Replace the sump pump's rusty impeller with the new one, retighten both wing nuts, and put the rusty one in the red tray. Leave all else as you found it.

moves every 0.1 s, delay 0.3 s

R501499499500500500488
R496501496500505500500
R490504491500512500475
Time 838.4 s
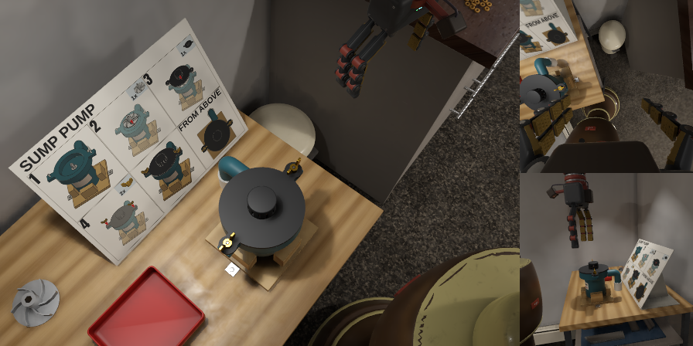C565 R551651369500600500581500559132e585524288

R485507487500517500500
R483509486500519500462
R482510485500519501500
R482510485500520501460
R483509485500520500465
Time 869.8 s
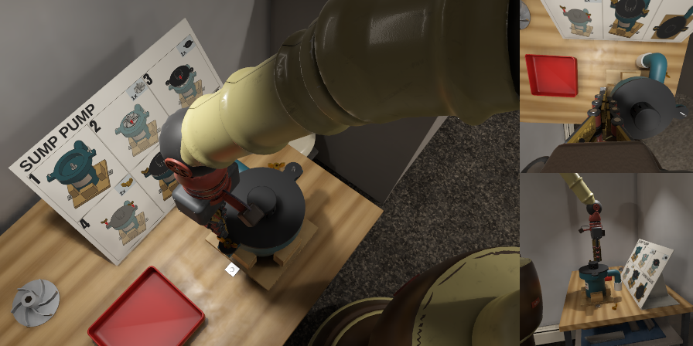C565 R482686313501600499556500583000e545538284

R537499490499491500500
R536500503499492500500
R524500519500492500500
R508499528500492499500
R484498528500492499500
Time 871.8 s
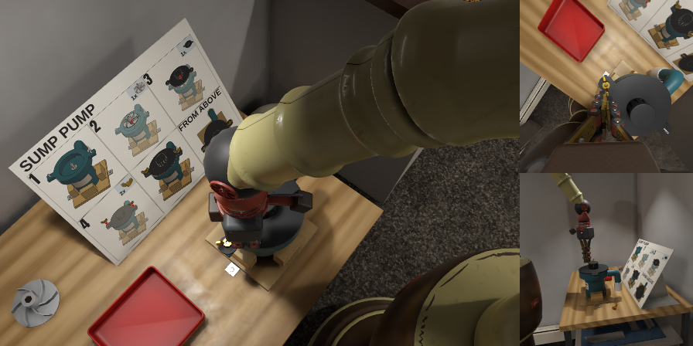C565 R495685308500600499495501600000e554534281

R476500490501495500500
R493497495
hold
hold
hold
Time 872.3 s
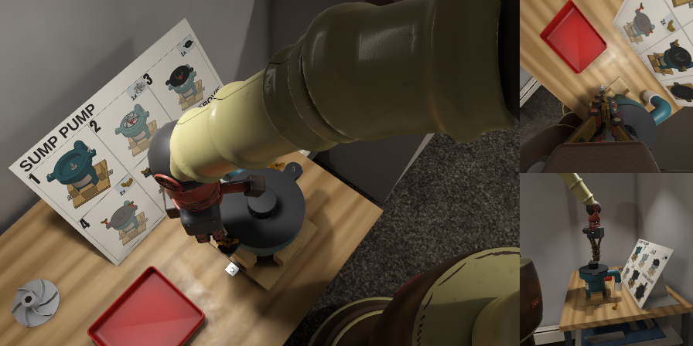C565 R480686310502600500482500598000e545539282

hold
R500500500
R500500500
R500500500
hold
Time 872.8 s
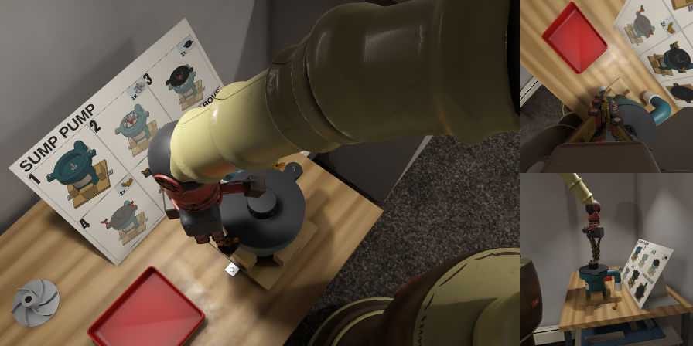C565 R480686310501600500482500598000e545538282

hold
R500493501
R501487501500500501514
R508486498
R516489493500500500525
R519493492
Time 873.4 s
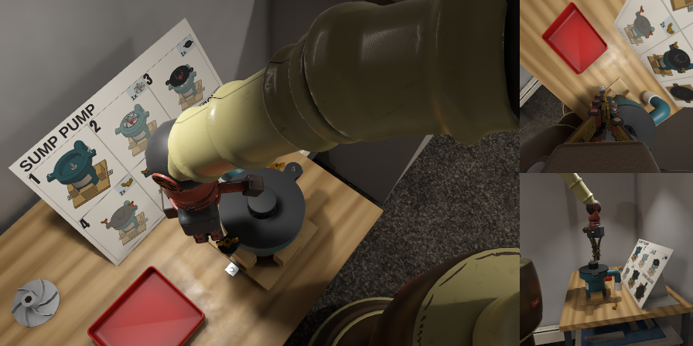C565 R480685310501600500482500598000e545538282

R517497493500500500531
R511499496
R505499498
hold
hold
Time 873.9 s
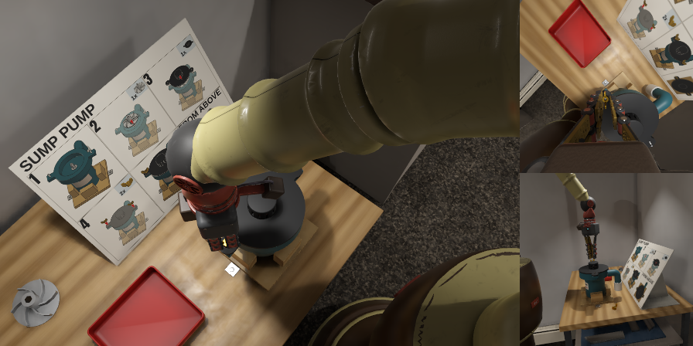C565 R487681307500600500482500598019e551534279

R501498500
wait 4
R502498500
R502497500
hold
R502498499
hold
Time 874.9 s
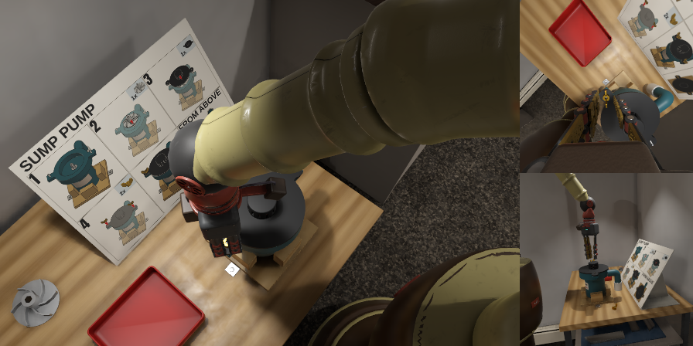C565 R487681307500600500482500598031e552534279

hold
R501504500500500500496
R501509500
R501512500
R501510500500500501506
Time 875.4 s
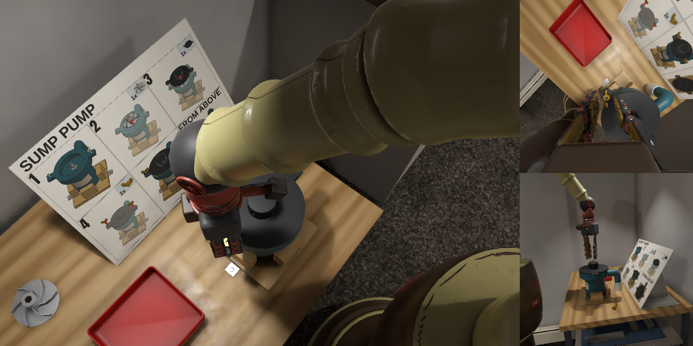C565 R487681307500600500482500598031e552534279

hold
R502500500
hold
R502499500500500500473
hold
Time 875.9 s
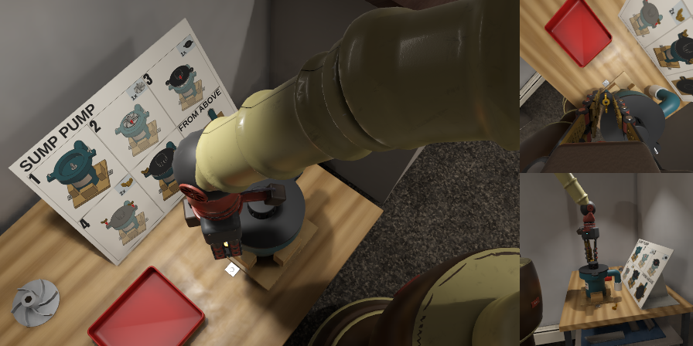C565 R487686307500600500482500598027e549536281

hold
hold
R501498499
hold
hold
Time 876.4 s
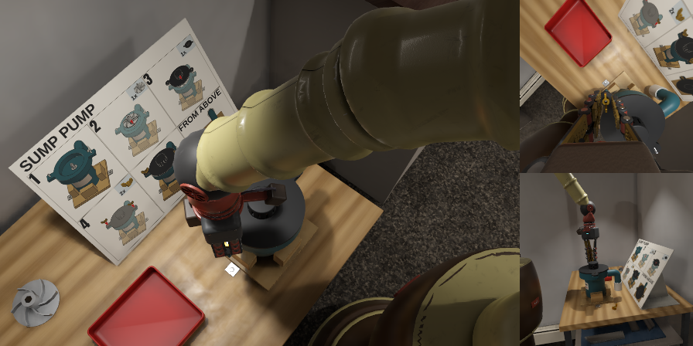C565 R487687307500600500482500598018e549536281

hold
hold
hold
R501498500500482500500
R501497500500463500500
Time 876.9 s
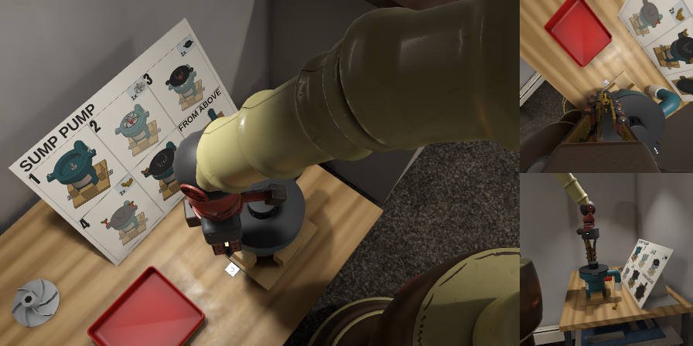C565 R487687307500600500482500598012e549536281

R501497500500455500500
R501496500500455500500
R502495500500455500500
R502494500500455501500
R502493500500455501500
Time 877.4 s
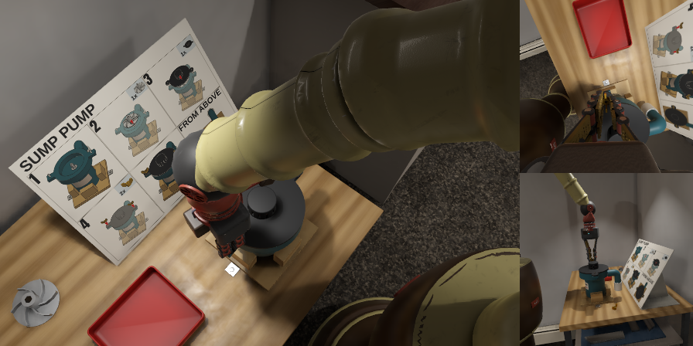C565 R487687307500600500436500577012e549537281

R502494500500458500500
R502497499500473500500
hold
hold
hold
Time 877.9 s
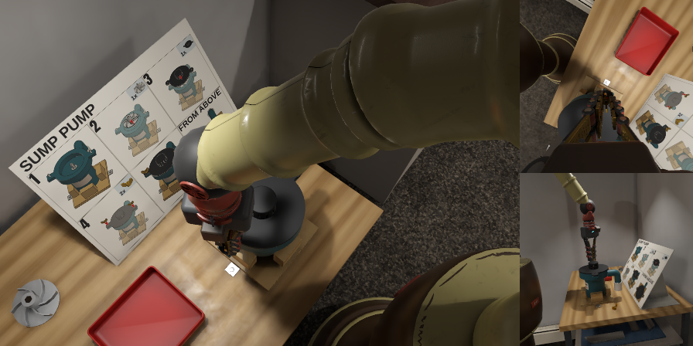C565 R487685307500600500400500509012e550536280

R502491500
R501485500
R501484500
R501488500
R501492500
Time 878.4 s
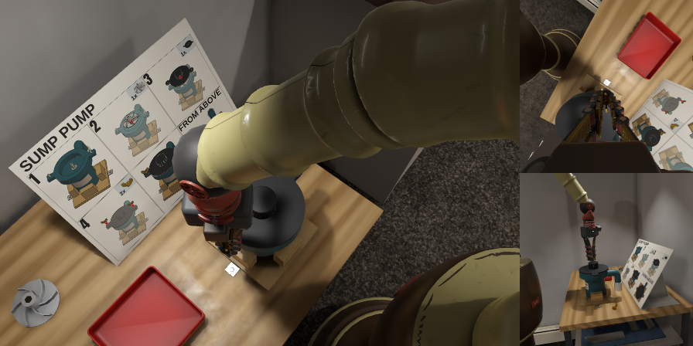C565 R487683307500600500400500506012e551535280

hold
hold
hold
R491504503501498500500
R478510506501496500500
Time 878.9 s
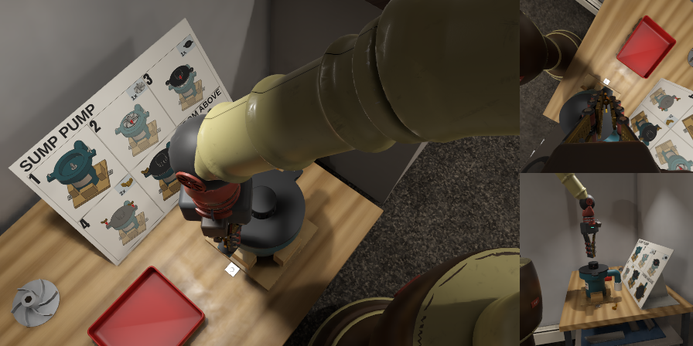C565 R487679307500600500400500506012e554533279

R465517511500495500500
R458522515500494500500
R460529516500493501500
R466535514500492502500
R476543510500492502500
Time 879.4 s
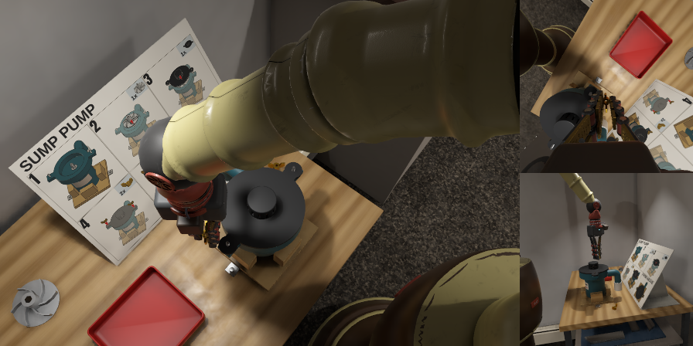C565 R476685310501600500400501500012e545538282

R483548507501493502500
R491551504501493502500
R495549503501493501500
R499543502500494501500
R500535501500496501500
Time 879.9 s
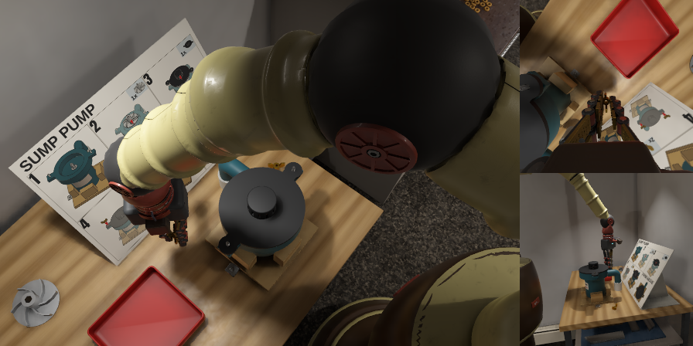C565 R461708316501600500401501487012e525556290

R502525500
R503516499
R502507499
hold
hold
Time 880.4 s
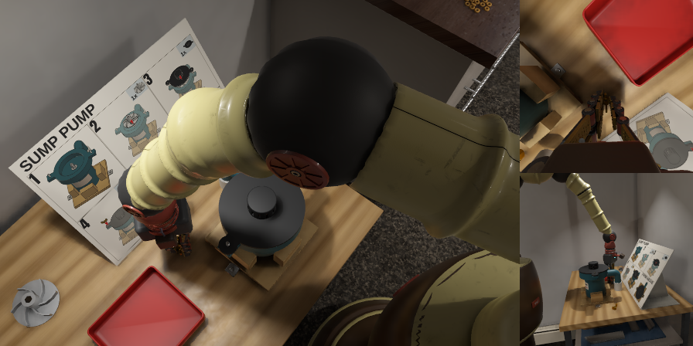C565 R460728317501600500402501479012e515571294

hold
R501498500500500501518
hold
hold
hold
hold
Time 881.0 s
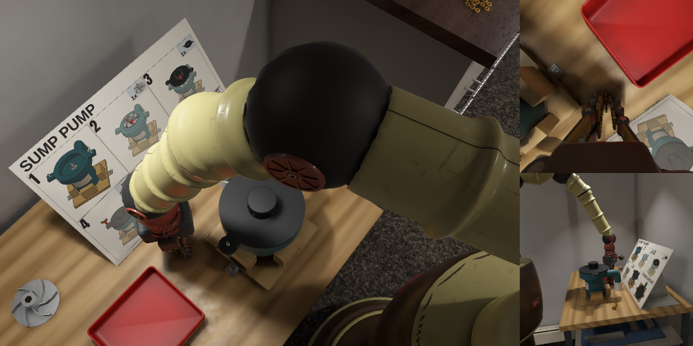C565 R460729317500600500402500479012e515573294

hold
hold
hold
hold
hold
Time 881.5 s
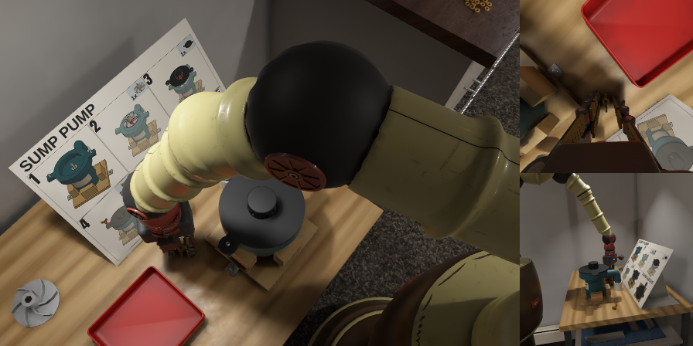C565 R460729317500600500402500480030e515572294

R502488499
R502476499500503500507
R503462499500518500500
R504455499500535500514
R506450501500545500500
R510449502500548499522
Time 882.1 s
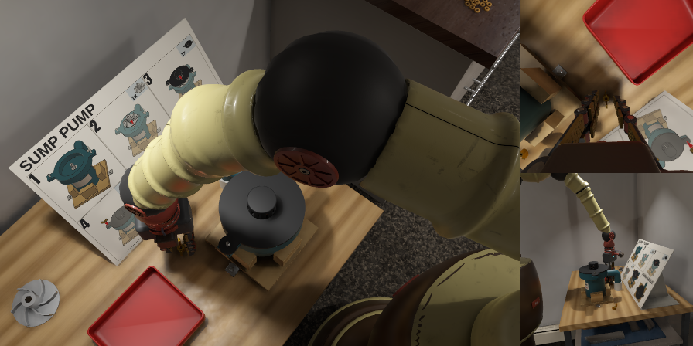C565 R460723317500600500401500484030e517569293

R515450503499549499500
R519451503499550499523
R525454505500550499500
R531458506500550499514
R539465507499550499500
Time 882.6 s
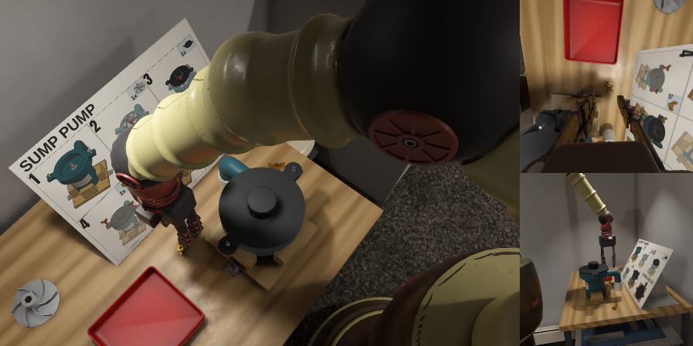C565 R465698318499600500422499562050e529552289

R543472508499549500508
R545479508500547499500
R544483508500545499500
R540487507500540499500
R534490506500534499500
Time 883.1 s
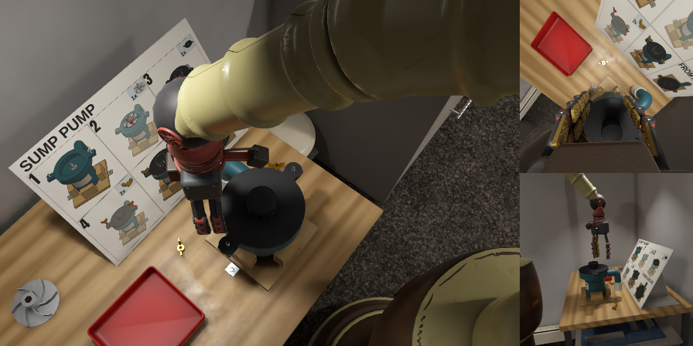C565 R483679321499600500501500600072e548537286

R527496505500526499500
R519501503499518499500
R511502501499510499500
hold
R502499500
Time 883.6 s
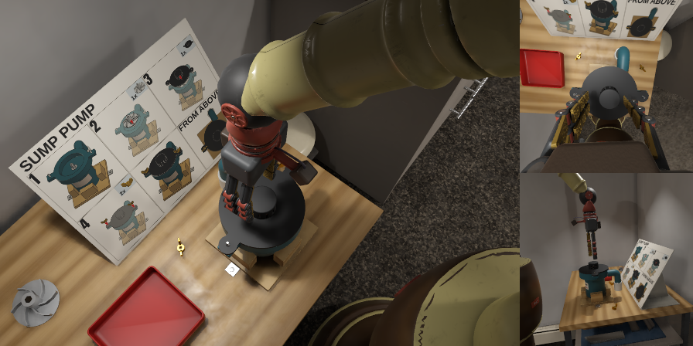C565 R500675324499600500559500581072e562531283

hold
R502500500501500500495
R502505500
R502512500500500500494
R502517500500500500504
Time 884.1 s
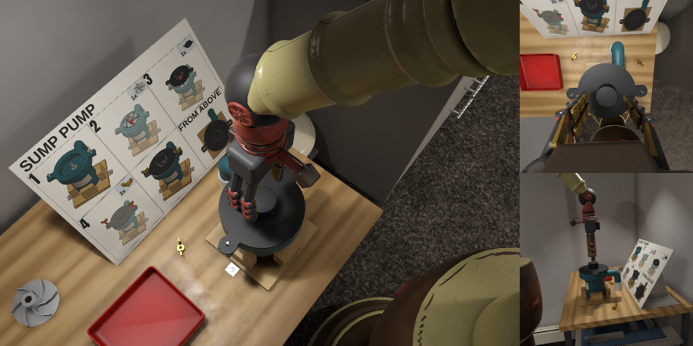C565 R502676325500600500564500577072e562531284

R501518499
R502515499
R502511499
hold
R502500500
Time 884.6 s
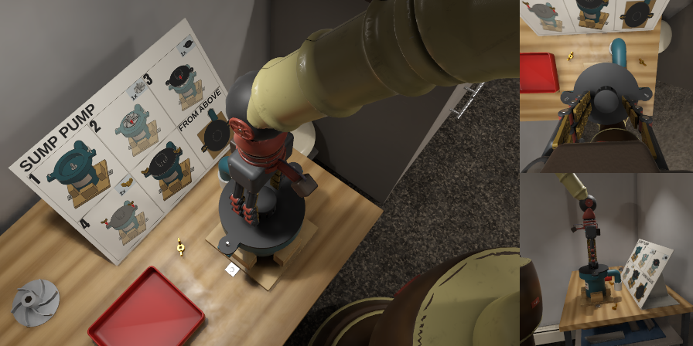C565 R502684325501600500564500577066e558534286

hold
R502499500500500500470
hold
hold
R501498499
hold
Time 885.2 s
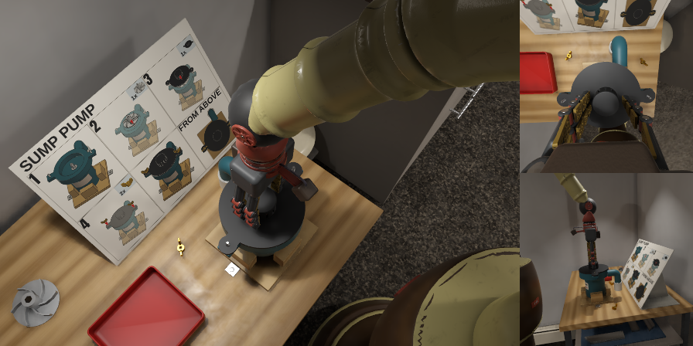C565 R502686325500600500564500577066e557535287

hold
hold
hold
hold
hold
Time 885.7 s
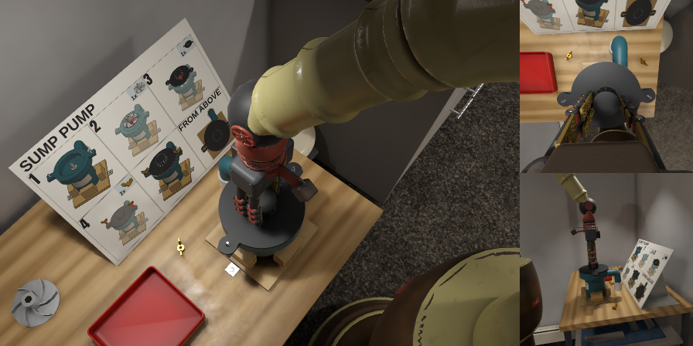C565 R502686325500600500564499577051e557535287

hold
hold
R501491500
R501483500
R501479500
R501481499
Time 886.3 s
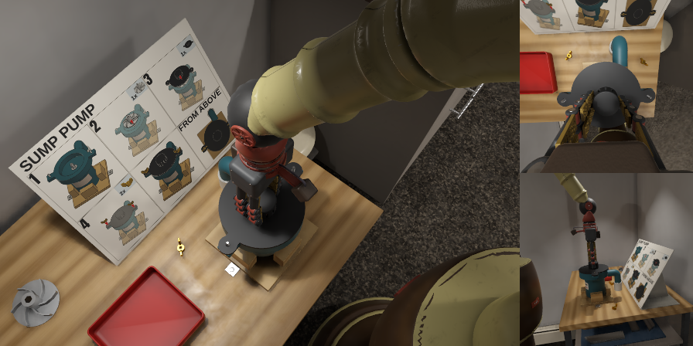C565 R502686325500600500564500577050e557535287

R501488500
hold
hold
hold
R500495488
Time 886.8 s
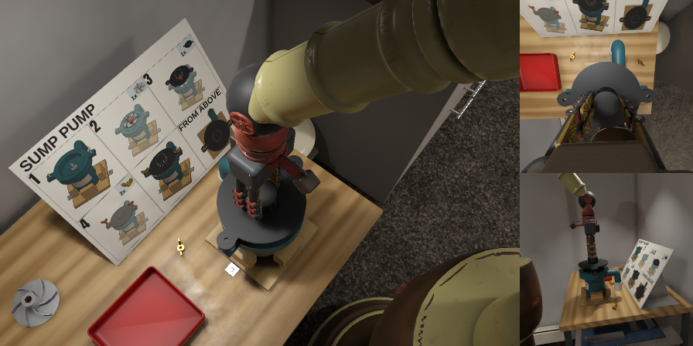C565 R502679324500600500564500577050e561532284

R499493476500502500500
R498490463500503500500
R497489454499504500500
R497489450499504501500
R498491449499504501500
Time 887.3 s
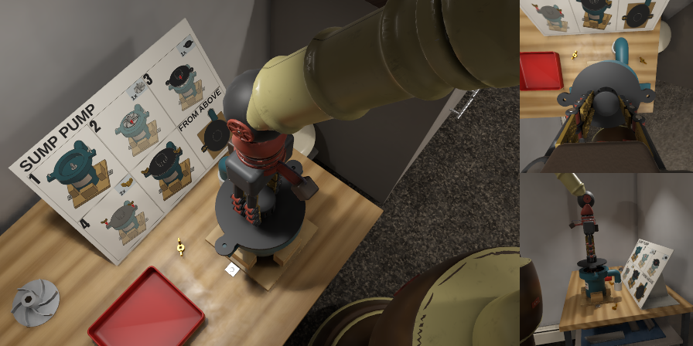C565 R501678320500600501565499576050e562531282

R498498449499504500500
R496508450499505500500
R496523457498505500500
R497535466498505500500
R499543476499505501500
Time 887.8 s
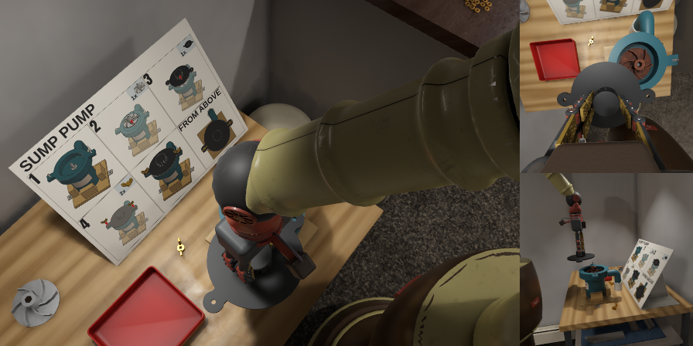C565 R500674294500600501570499571050e567528270

R500546483499504501500
R501548488499504501500
R502549491499505501500
R501548494500505501500
R502545496500504501500
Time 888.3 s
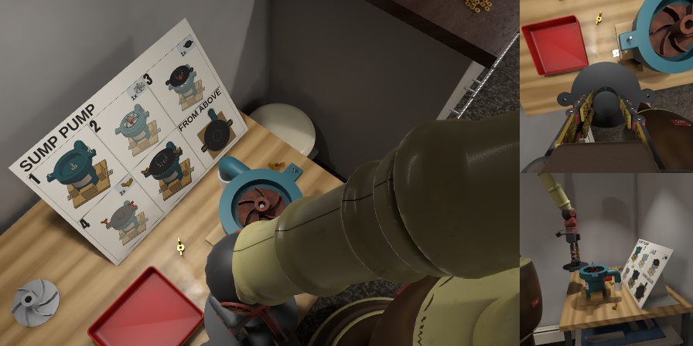C565 R497693278501600501576499565050e552535268

R502538498500503501500
R502531500
R502522500
R502515500
R502506500500501500500
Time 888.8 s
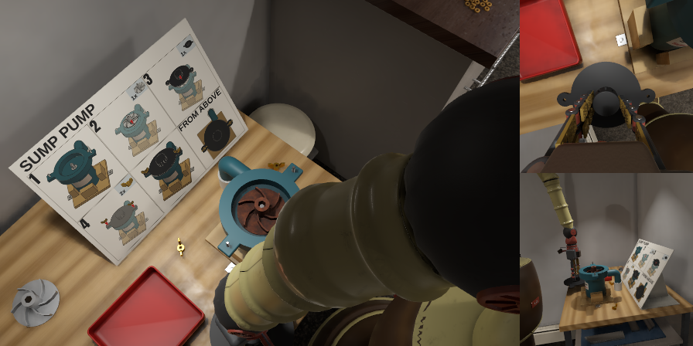C565 R497718274501600500581500559050e534551269

R502501500
hold
hold
R501499500500500500518
hold
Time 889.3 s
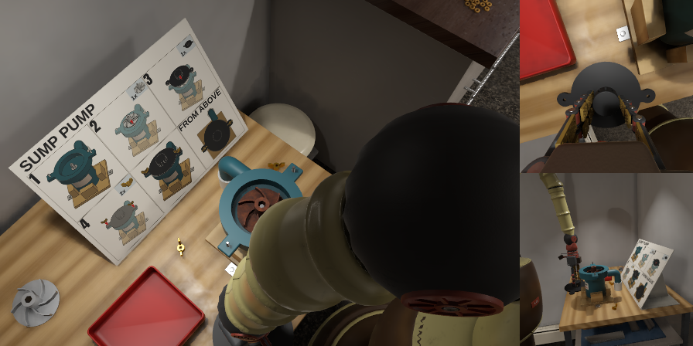C565 R498726275500600500581500558050e529557270

hold
hold
hold
hold
hold
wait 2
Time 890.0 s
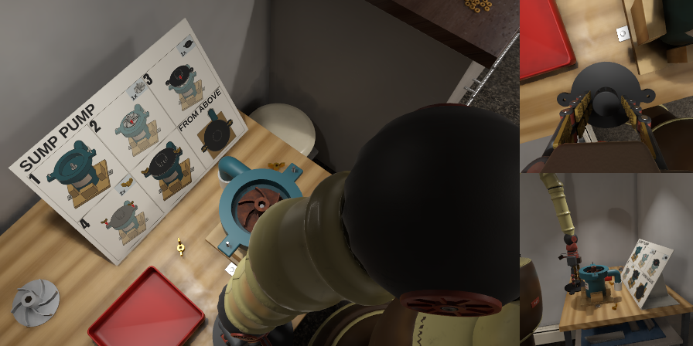C565 R498726275501600500581500558067e528557270

hold
R501488500
R501476500500499501497
R501463501500498501500
R503456502500497500490
R502452508500496499500
R502452514500495499500
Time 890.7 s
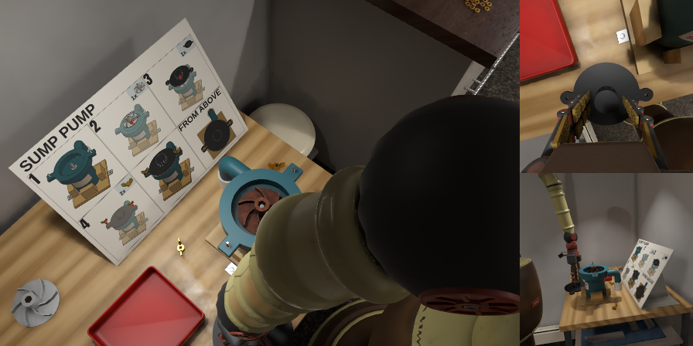C565 R497722275500600500581500559068e532553270

R503454522500495499491
R505457529500495499493
R505463537500495499500
R506469542500494499494
R505476545501494499500
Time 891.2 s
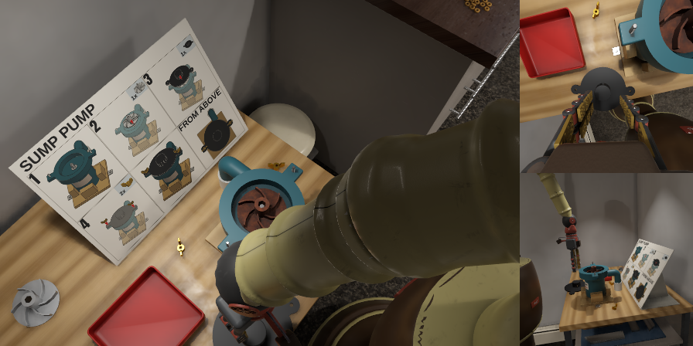C565 R498698280499600500576501565057e550538270

R504481547501495499497
R505485548501495499500
R505486547501495500500
R505489542501496500500
R504492535501496499500
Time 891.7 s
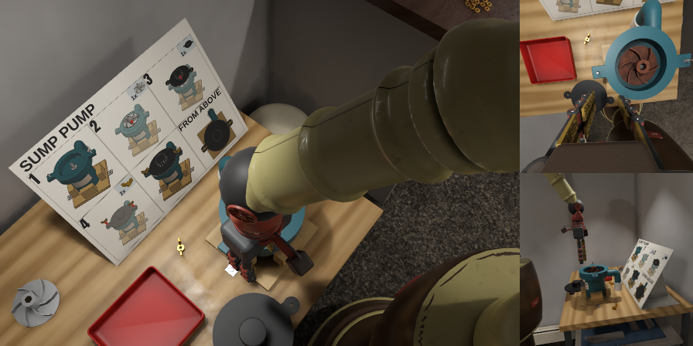C565 R500684302500600499570501572046e560532276

R504497526
R503501518501498500500
R502502509
hold
hold
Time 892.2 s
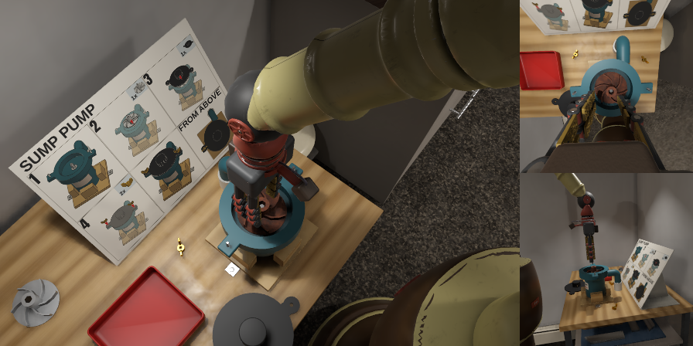C565 R502679322500600499564501577046e561532284

R502498499
R502500500501500500496
R502510501
R501520501
R501522501500500500506
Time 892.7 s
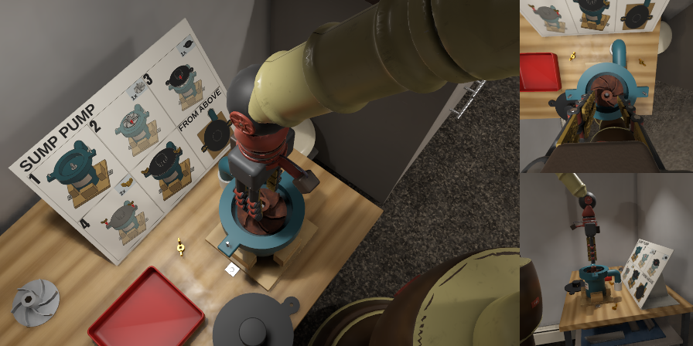C565 R502680324500600500563500577046e560533285

R502518501
R502509500
hold
hold
R502498499500500500468
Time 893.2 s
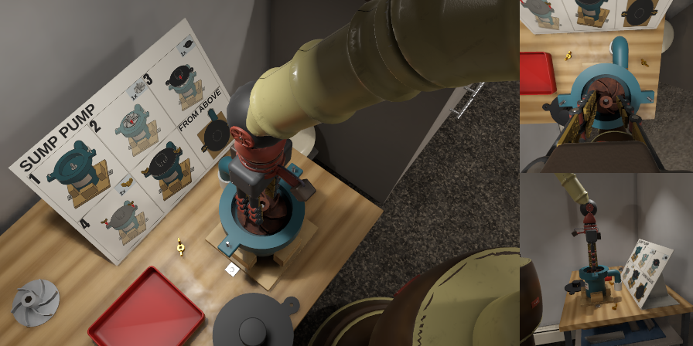C565 R502689325500600500563500577042e555537289

hold
R501499500
hold
hold
hold
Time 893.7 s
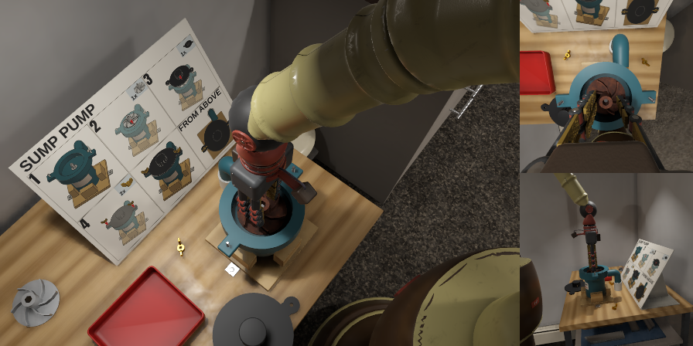C565 R502690325500600500563500577042e555537289

hold
hold
hold
hold
hold
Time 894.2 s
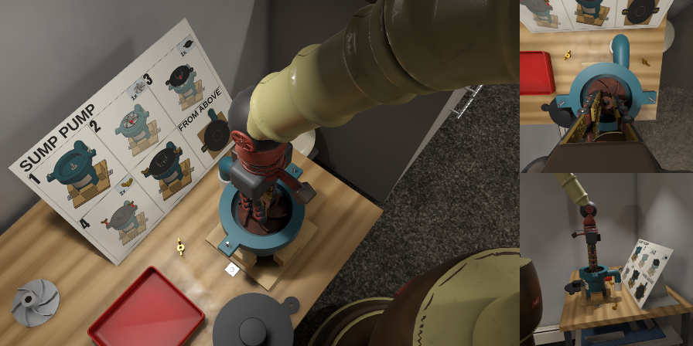C565 R502690325500600500563500577024e555537289

hold
R502491500
R502483500
R501476500
R501475500
R501478500
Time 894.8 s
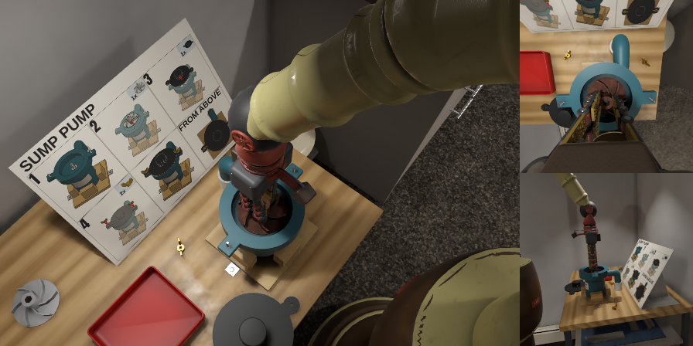C565 R502689325500600500563500577024e555537288

R500483500
R500489499
hold
hold
R502497500
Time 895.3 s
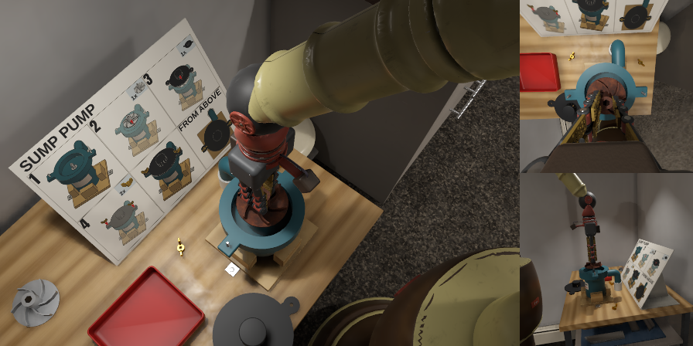C565 R502679325500600500563500577024e561532285

hold
hold
R495490495
R488484489
R477484480
R469492472
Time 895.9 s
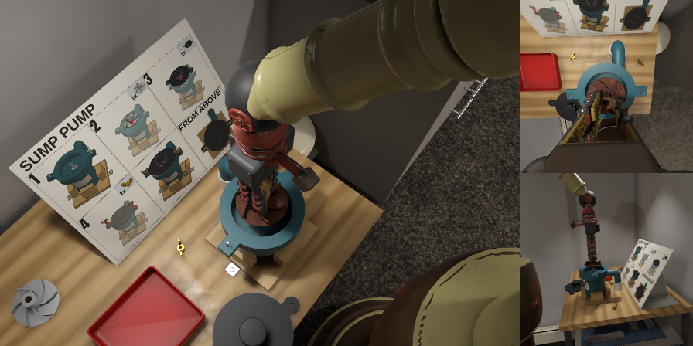C565 R502678325500600500563500577024e561532284

R463498468
R461502467
R461504467
R462505466
R462507466
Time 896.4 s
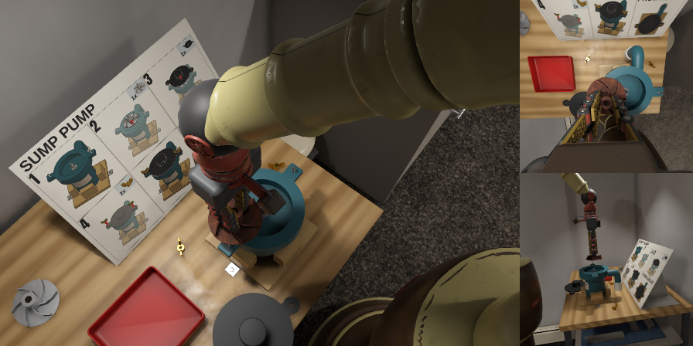C565 R488674313501600501563499577024e556532280

R463510466
R464515467
R465519469
R467525472
R470529475
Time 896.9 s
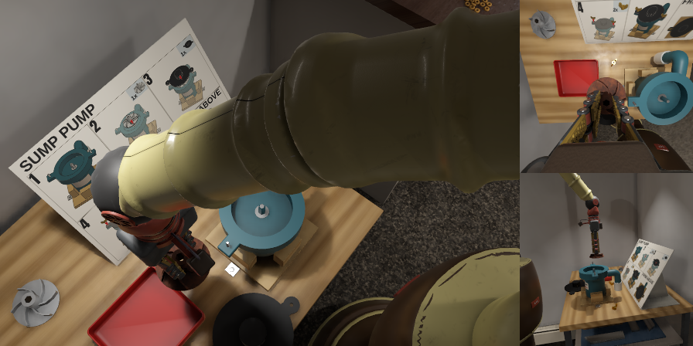C565 R467678296501600501563499577024e542538275

R477535479
R483538484
R490536489
R495530494
R499522498
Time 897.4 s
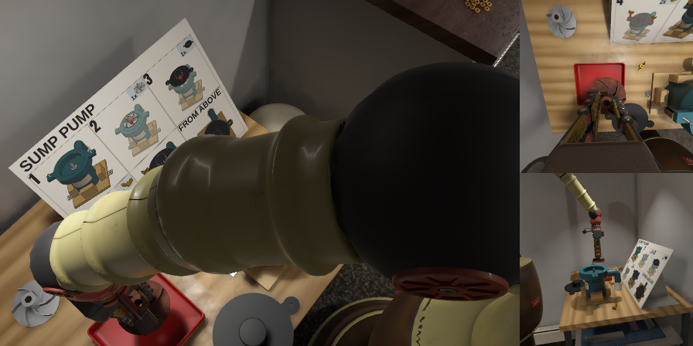C565 R450693281501600501563499577024e525550270

R502516500
R502507501
R502501501
R501497500
hold
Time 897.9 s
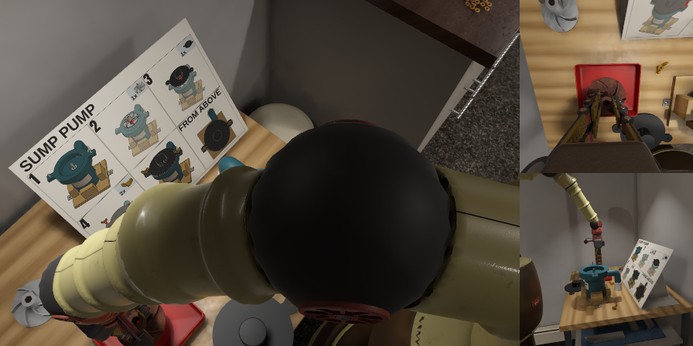C565 R447709278500600500563500577024e516560270

R501499500
R501507500
R502517500
R502523500
R501522500
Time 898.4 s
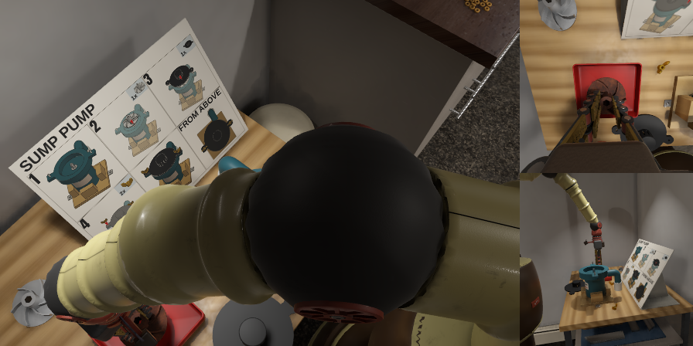C565 R447710278500600500563500577024e516561270

R501517501
R503512501
R502504500
hold
hold
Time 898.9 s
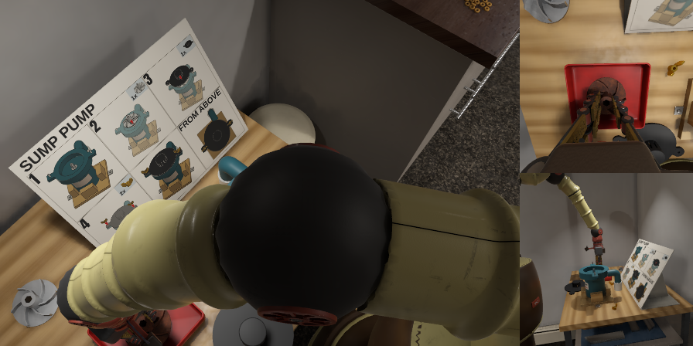C565 R447722278501600500563499577024e511569271

R501499500500500500518
hold
hold
hold
hold
hold
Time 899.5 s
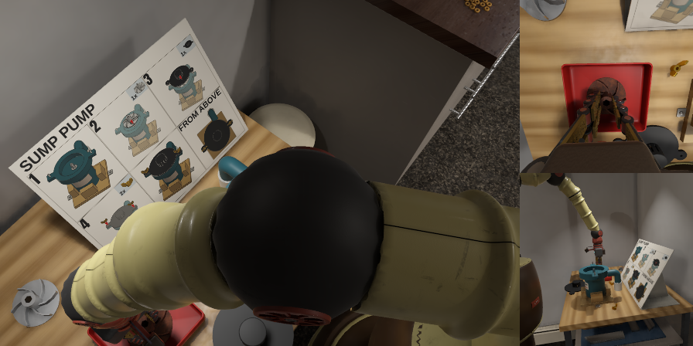C565 R447723278500600500563500577024e510570271

hold
hold
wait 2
R500487500
R495476501500501501504
R479475504500504501500
